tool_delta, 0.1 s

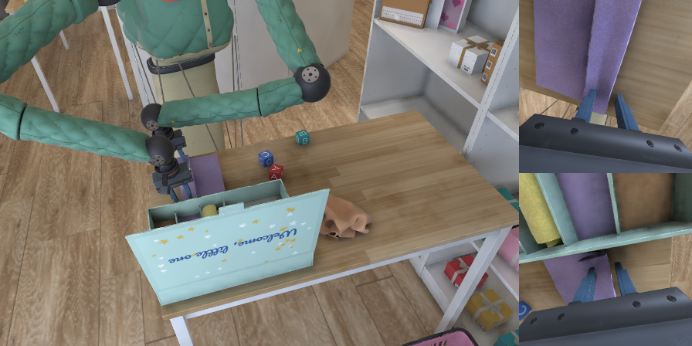R -283 931 888, 16 99 5, -95 17 -27, 34. L -327 944 1070, 17 98 5, -95 18 -26, 34. Base. Camera 962, -3 68 73, 100 4 0

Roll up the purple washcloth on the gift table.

R500501509501500500500 L500500502499500500499 B500500500
